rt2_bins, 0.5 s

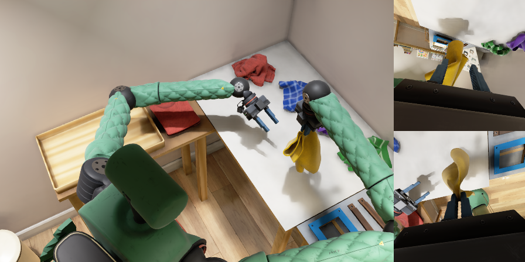R 737 -115 361, 0 0 -100, -35 -94 0, 8. L 790 55 185, -5 -89 -45, 100 -5 0, 49. Base. Camera -148 -445 1620, 40 41 -82, 67 -74 -4

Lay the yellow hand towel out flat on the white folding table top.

0 128 129 124 128 129 62 237 121 122 141 117 128 126 129 128 128 128
